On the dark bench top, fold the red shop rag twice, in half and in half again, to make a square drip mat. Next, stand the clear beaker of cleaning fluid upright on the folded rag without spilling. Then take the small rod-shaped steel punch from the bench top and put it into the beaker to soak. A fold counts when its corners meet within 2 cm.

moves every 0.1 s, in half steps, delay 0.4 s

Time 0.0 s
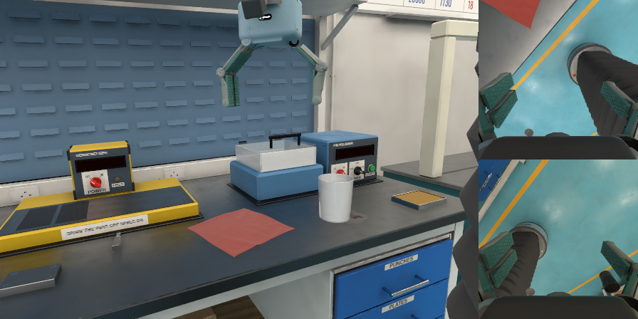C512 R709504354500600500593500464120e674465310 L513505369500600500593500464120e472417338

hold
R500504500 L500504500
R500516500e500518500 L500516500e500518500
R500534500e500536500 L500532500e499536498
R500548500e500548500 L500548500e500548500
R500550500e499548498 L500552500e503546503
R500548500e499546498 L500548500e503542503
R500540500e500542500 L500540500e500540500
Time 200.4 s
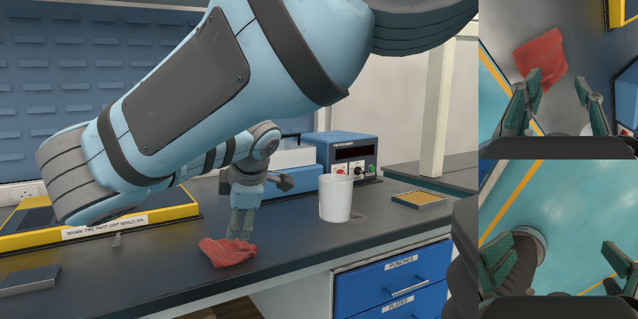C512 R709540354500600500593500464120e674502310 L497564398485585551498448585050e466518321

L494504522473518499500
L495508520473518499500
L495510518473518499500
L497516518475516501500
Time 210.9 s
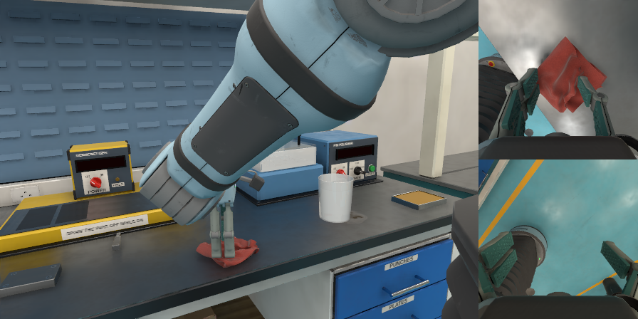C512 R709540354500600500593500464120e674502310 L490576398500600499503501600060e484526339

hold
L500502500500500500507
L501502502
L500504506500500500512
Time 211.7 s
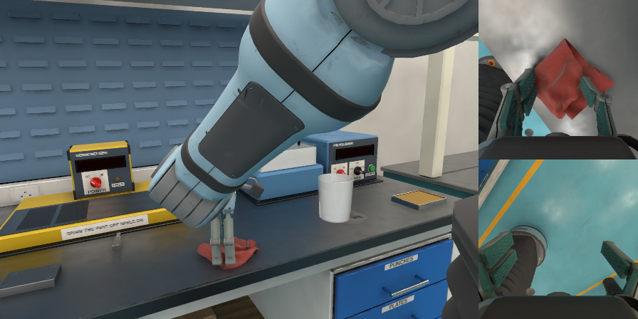C512 R709540354500600500593500464120e674502310 L490580399500600498502502600069e486527340

L500504508
L500504508502500499506
L500504506
L500504506
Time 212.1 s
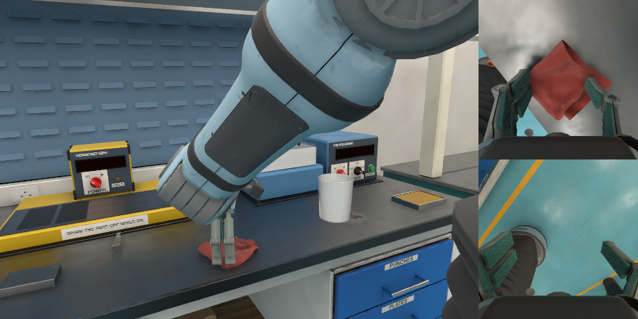C512 R709540354500600500593500464120e674502310 L490580401500600497502503600083e488527342

hold
L501502502502500501500
L498498501509500502500
L498492499515500500500
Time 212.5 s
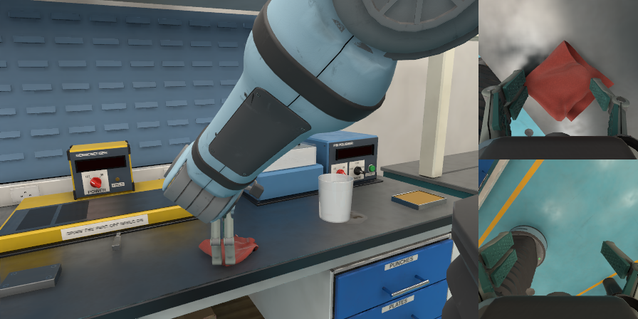C512 R709540354500600500593500464120e674502310 L490581402500600498502502600094e489527343

L499482498
L501474498498500499500
L500466500491500498500
L501466502489500499500
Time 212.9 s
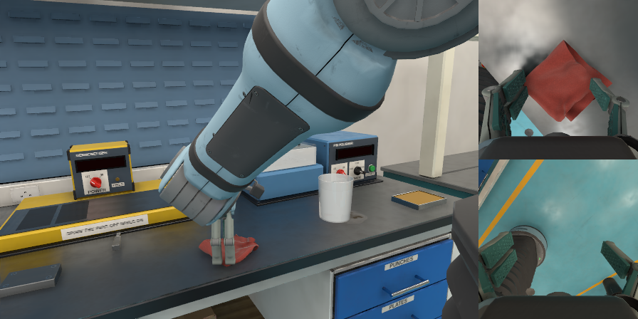C512 R709540354500600500593500464120e674502310 L490581403499600503502497600094e488527342

L500478500
L500492500
hold
hold
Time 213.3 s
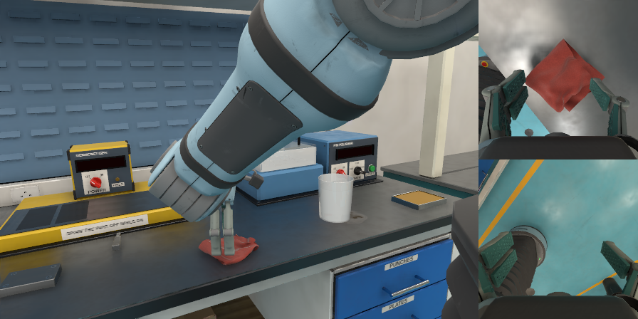C512 R709540354500600500593500464120e674502310 L490575402500600502502498600094e486525341

L502510506500502500493
L504520513500504500485
L504524515500504500500
L504522513502504501491
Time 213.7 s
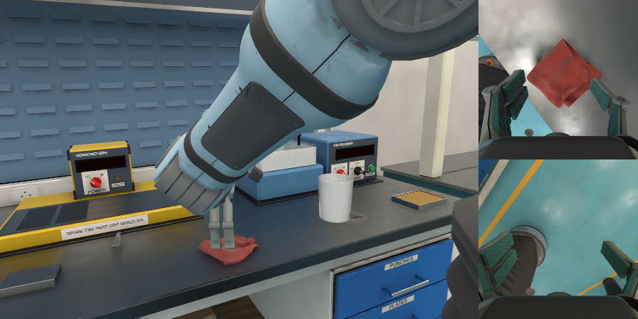C512 R709540354500600500593500464120e674502310 L490573403500600500502500600094e487524343

L502520506
L500516500504502501496
L499512496
L499510496
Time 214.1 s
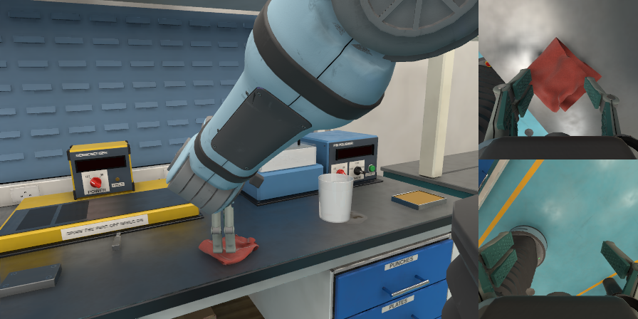C512 R709540355500600500593500464120e674502310 L491577405501600499505501600077e490525345

hold
hold
hold
L501504502500500500506
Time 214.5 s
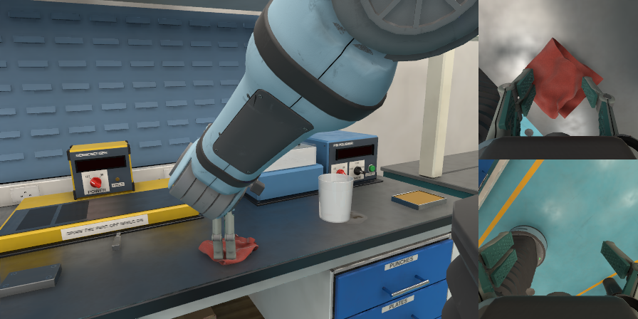C512 R709540354500600500593500464120e674502310 L491580405500600501506499600072e491526345

L501506504502500499511
L500506506
L500504506500500500506
L500506508
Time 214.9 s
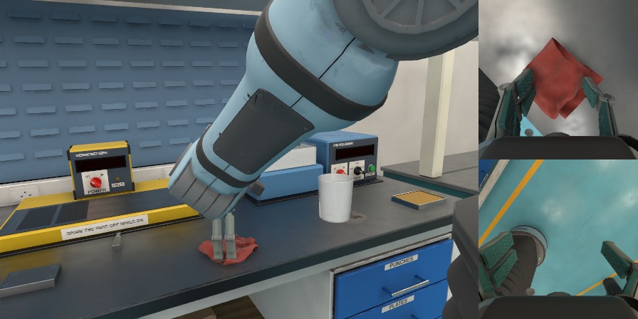C512 R709540354500600500593500464120e674502310 L491580405500600501506499600072e491526344

L500506508
hold
hold
hold
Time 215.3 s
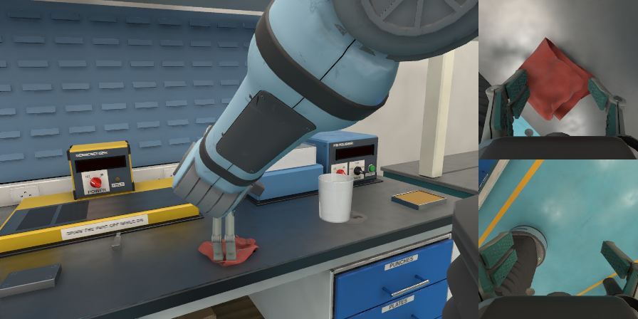C512 R709540354500600500593500464120e674502310 L491581406500600501506499600089e492526345

L499496502
L499486502
L500478500
L500470500502500501497
L501462510505498511500
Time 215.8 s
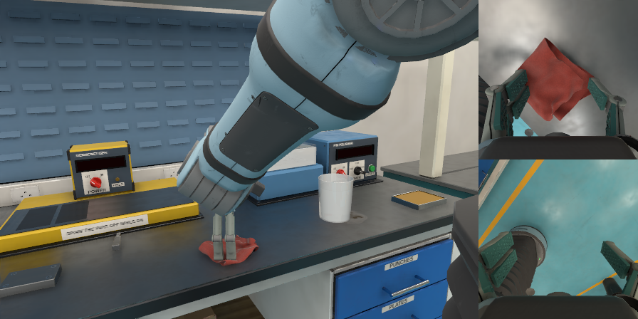C512 R709540354500600500593500464120e674502310 L491581407500600501506499600089e493526346

L500460523508498521500
L502466531511498526500
L504472536512498528497
L504476543512498530500
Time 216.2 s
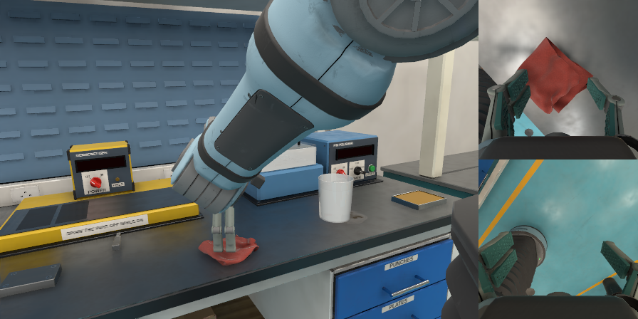C512 R709540354500600500593500464120e674502310 L491576407498600503506497600086e491525346

L504478545513498532500
L505482546515498531500
L505486546515498531500
L505490546515498531500
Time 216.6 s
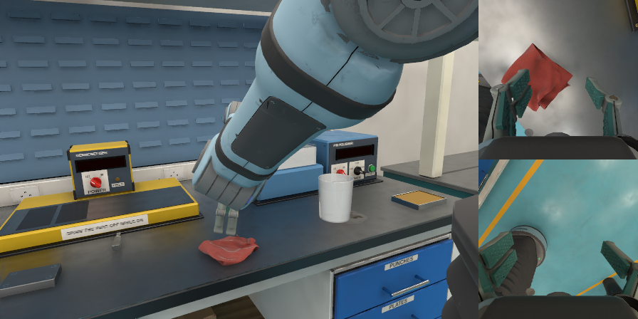C512 R709540354500600500593500464120e674502310 L491569415479597510506491599083e497526349

L507496546515498531497
L506502544515498533500
L504506538515498533500
L505514532515500531500
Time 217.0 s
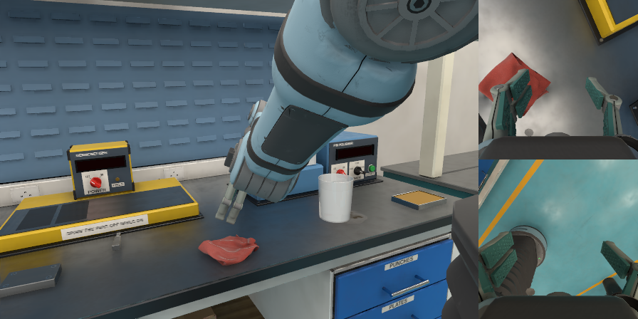C512 R709540354500600500593500464120e674502310 L492565424459589519507483598083e509525354

L506522528513500525500
L505514517508502514500
hold
L502502501502502501500
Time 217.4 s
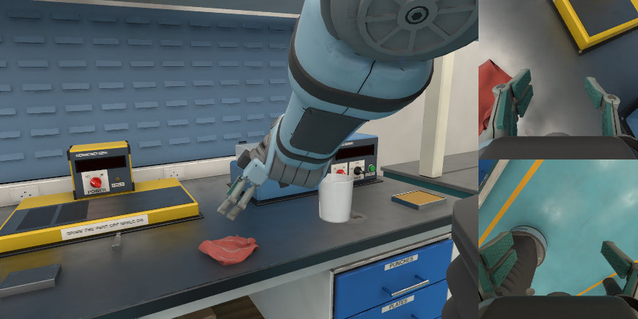C512 R709540354500600500593500464120e674502310 L492566433439575525509475597080e521523359

hold
L500500500
L499496498499500498486
L498488492497496488500
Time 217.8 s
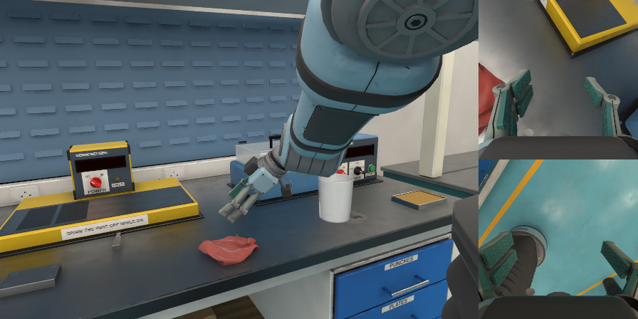C512 R709540355500600500593500464120e674502310 L493569436432568528512472595080e527520361

L498478486492492477474
L497478480490490472500
L495480476489490468488
L495482474487490468500
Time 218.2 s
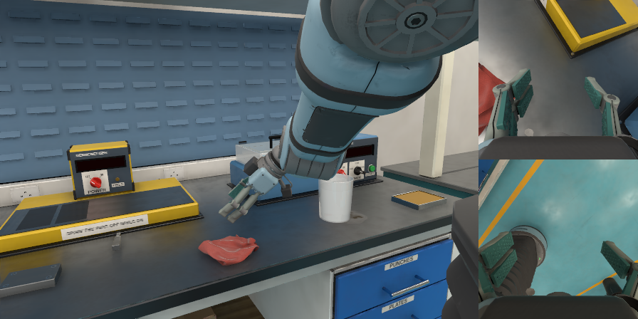C512 R709540354500600500593500464120e674502310 L493568436433569528512472595076e526520360

L496484472487490468484
L498486471487490468500
L496490472487490468493
L496492470487488468500
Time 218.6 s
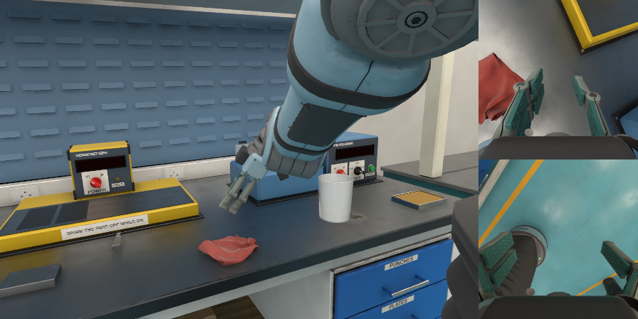C512 R709540354500600500593500464120e674502310 L493564432448583519500477597041e520520360

L498494471487488468500
L499498473487490466500
L497504474487490468500
L498508478490490470500
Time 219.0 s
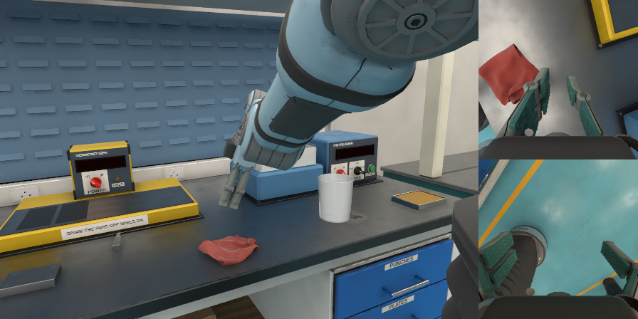C512 R709540354500600500593500464120e674502310 L492561426468594509489487599027e512516361

L499512482490490472500
L499508490493494481500
hold
hold
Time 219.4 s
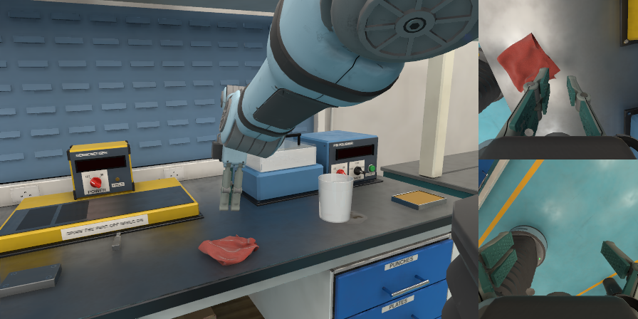C512 R709540354500600500593500464120e674502310 L492562420490599498479500598027e506511362

hold
hold
R500500500
R500510500e500510500 L499510498e497516497
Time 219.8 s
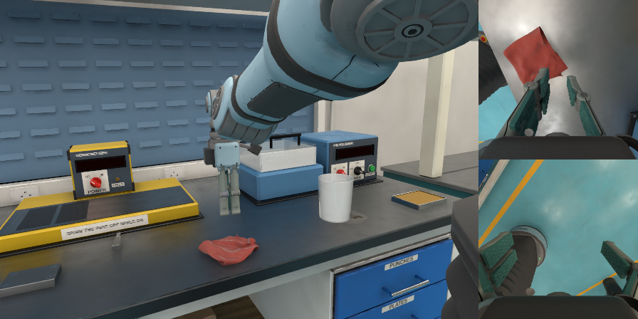C512 R709540354500600500593500464120e674502310 L492563418502600494476506597027e503507363

R500526500e500526500 L500526500e497532497
R500538500e500540500 L500538500e499542498
R500538500e500542500 L500538500e500542500
R500532500e500534500 L500534500e499536498
R499518498 L500518500e500518500
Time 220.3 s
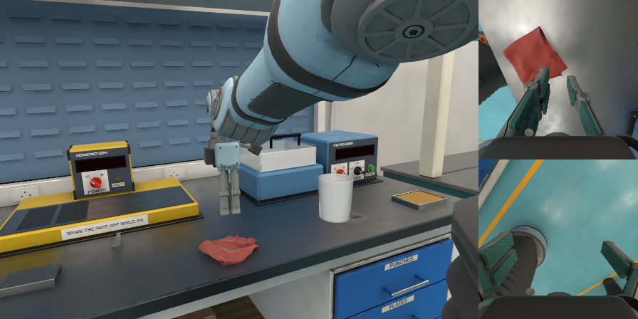C512 R709541354500600500593500464120e674502310 L492564418501600494476506597027e503508363

hold
hold
hold
hold
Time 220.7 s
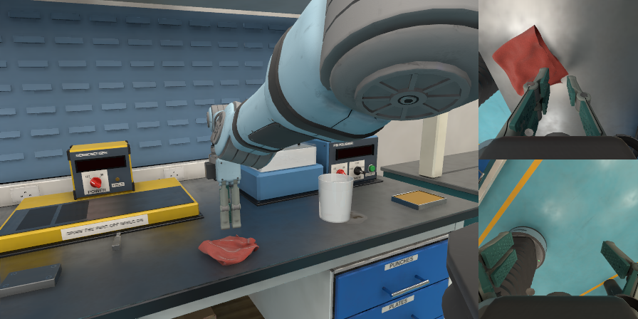C512 R709549355500600500593500464120e674511310 L492572418501600494476506597027e503516363

L500520500
L499536498
L499532498
R500500500 L500520500
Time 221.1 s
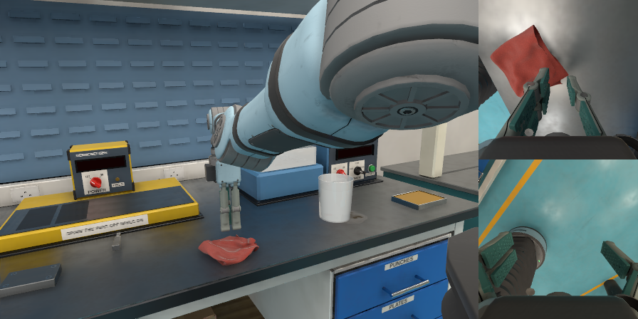C512 R709550354500600500593500464120e674512310 L492573418501600494476506597027e503517363

L500512500
L500508500502500499495
L501504498
L500504494500500500490
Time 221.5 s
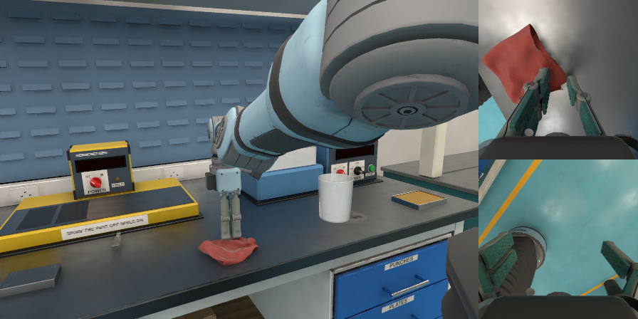C512 R709550354500600500593500464120e674512310 L492578418501600494476506597027e504517363

L500504494
L500502494500500500492
L500504494
L502504493500500500497
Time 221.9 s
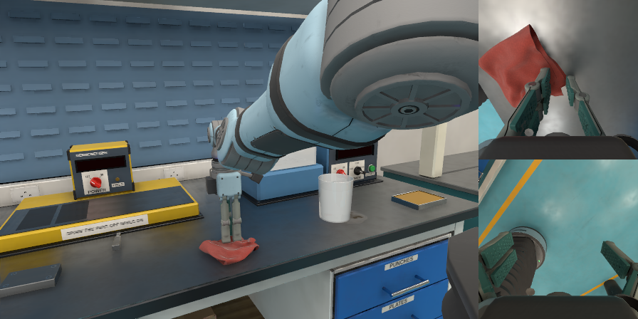C512 R709550354500600500593500464120e674512310 L492580418502600494476506597022e504519362

L502502493
L500504494
hold
hold
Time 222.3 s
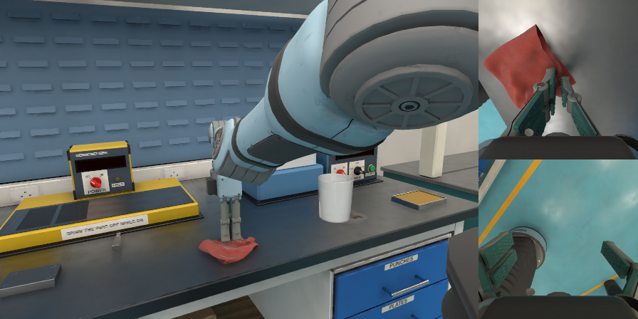C512 R709550354500600500593500464120e674512310 L492580416501600495476505597007e503522360

hold
hold
hold
hold
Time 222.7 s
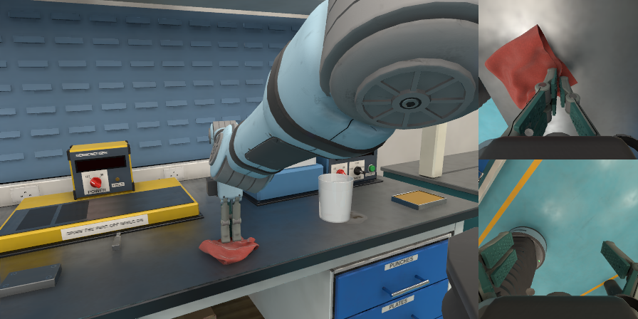C512 R709550354500600500593500464120e674512310 L492580415501600495476505597004e502524359

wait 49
L504502499500506500500
L510502497500512500500
L513502496500520500500
L517502495500526500500
L519502495498530499500
L521502492498532499500
L521502492500532500500
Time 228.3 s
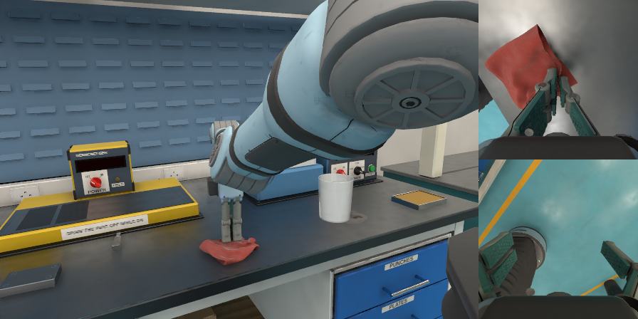C512 R709550354500600500593500464120e674512310 L493580415501600495480505598004e502524359

L520502490500532500500
L516502491499526498500
L510502493498520499500
L507498496
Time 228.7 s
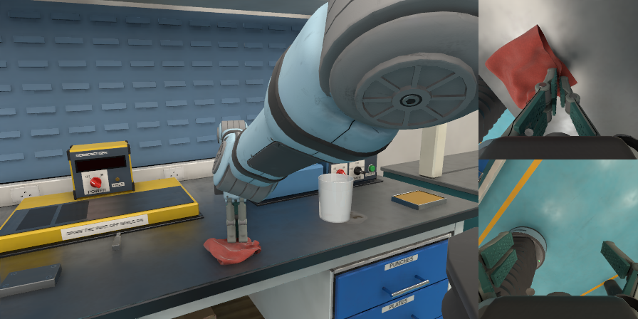C512 R709550354500600500593500464120e674512310 L497580414500600494502506600004e503527358

L504492499499504498517
L500492500
L499494498500500500521
L499486498
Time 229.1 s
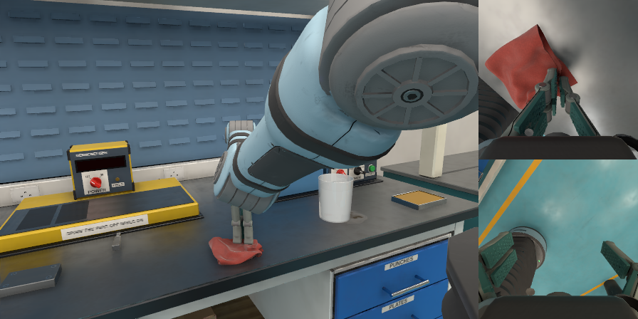C512 R709550354500600500593500464120e674512310 L500580412498600495521506598004e503530356

L501478502500500500508
L505470511
L509468518
L506478515
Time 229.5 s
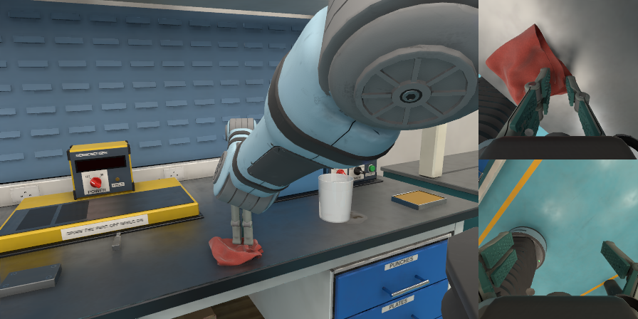C512 R709550354500600500593500464120e674512310 L501579412499600495523506597026e503530356

hold
hold
hold
hold
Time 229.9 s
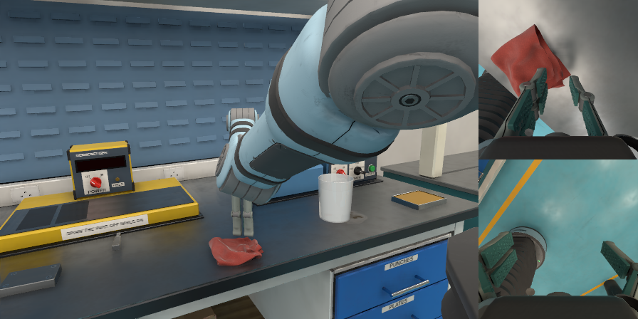C512 R709550354500600500593500464120e674512310 L502573414499600495523506597034e504527359

L499508502498510501500
L498516507494520502497
L498518509494522502497
L498518509495522504500
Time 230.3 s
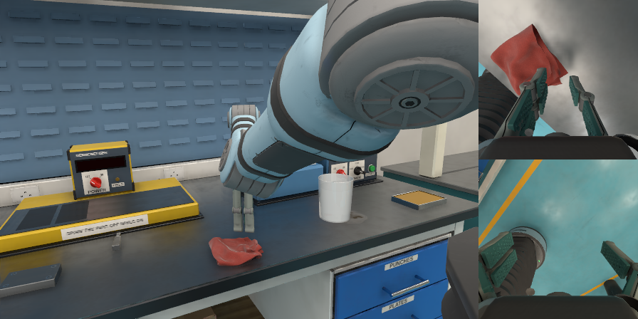C512 R709550354500600500593500464120e674512310 L502572415499600495523506597034e505526359

L498520507495512504500
L499522502495504504500
L501518502497502503500
L501510502501502502496
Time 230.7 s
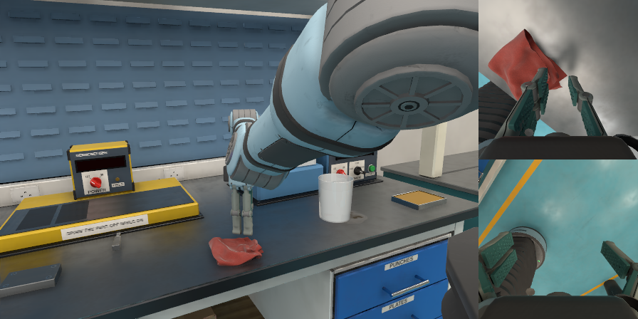C512 R709550354500600500593500464120e674512310 L501575416498600491534509594031e508523362

L499506498501500502500
L499502496499500502495
L498502494498500501500
L496502495498500501492
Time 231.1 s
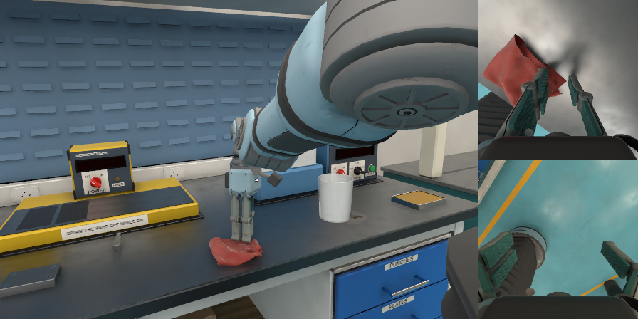C512 R709550354500600500593500464120e674512310 L501579417495599487539514591031e512517365

L496502495
L498500494498500501495
L498500492
L496502493498500501497
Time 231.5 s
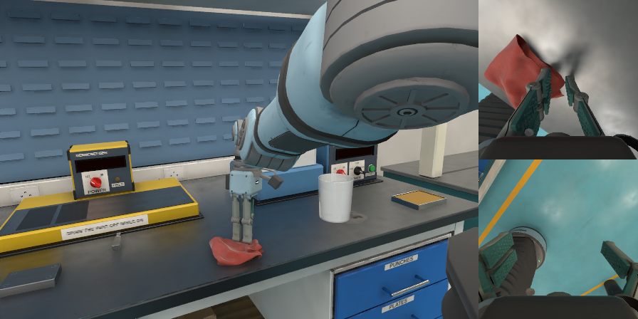C512 R709550354500600500593500464120e674512310 L501580416494599486539515591022e512518365

L496502495
L498500494500500500500
hold
hold
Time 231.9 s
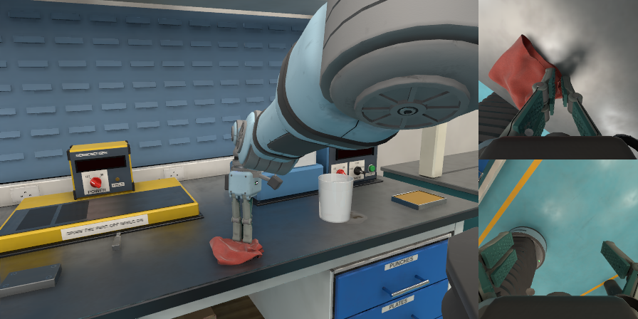C512 R709550354500600500593500464120e674512310 L500580415494599485539516591009e511520364

hold
hold
hold
L498502499
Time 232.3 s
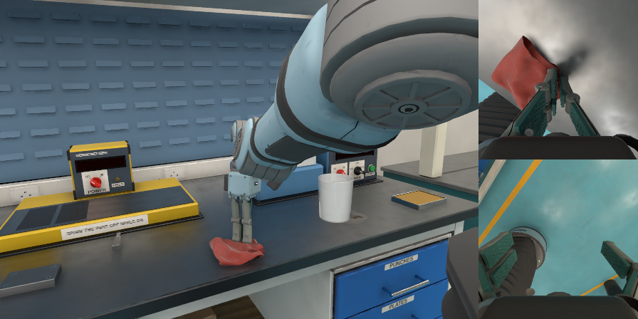C512 R709550354500600500593500464120e674512310 L500580414493599485539516590003e510522363

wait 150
L500496500504500499500
L500490500507500496500
L498488499509500495500
L499488498511500495509
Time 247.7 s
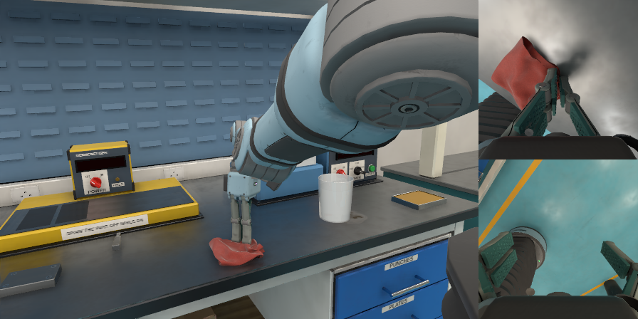C512 R709550354500600500593500464120e674512310 L500580414494599485539516590003e510521363

L500490500509500495500
L503494503505500496519
L504490505503500497500
L504484505503500497520
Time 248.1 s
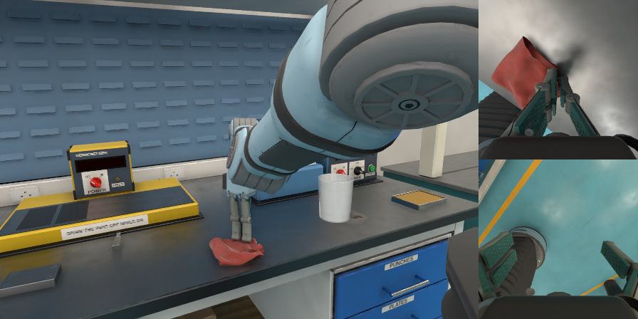C512 R709550354500600500593500464120e674512310 L500579414495599490540511591003e507526360

L502476508507500496500
L502472508509500495500
L501482504
hold
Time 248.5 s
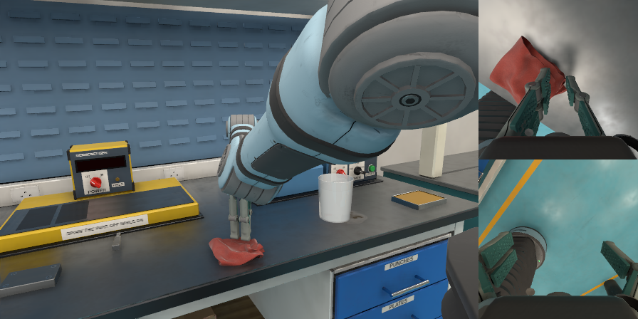C512 R709550354500600500593500464120e674512310 L500576415498600495540505591024e504528358

hold
L505500496500512500500
L509500493500524500497
L510500491500530500500
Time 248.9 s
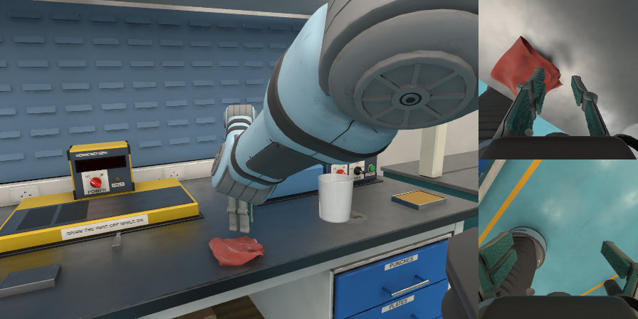C512 R709550354500600500593500464120e674512310 L501572416500600500540500592041e502527357

L510500491500530500500
L510500491500530500500
L510500491500530500500
L510500491498530499500
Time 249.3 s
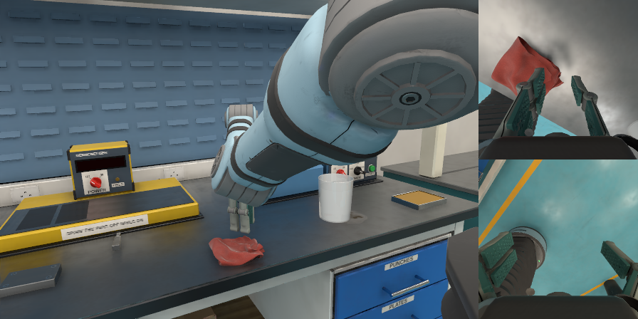C512 R709550354500600500593500464120e674512310 L502572415500600500548500588038e502528357

L510500491498530499500
L510498491500530500500
L508500492500526500500
L505500495500516500500
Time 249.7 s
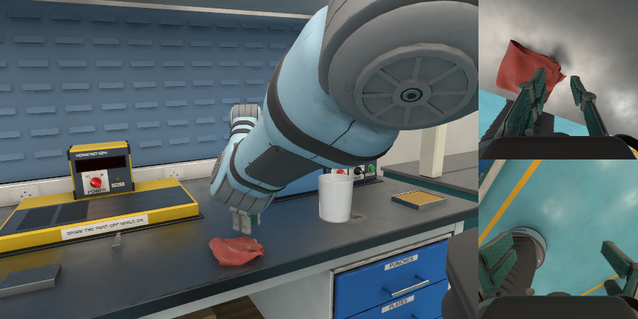C512 R709550354500600500593500464120e674512310 L504572414499600501567500574038e502530355

L503500497499506498500
hold
hold
R500498500
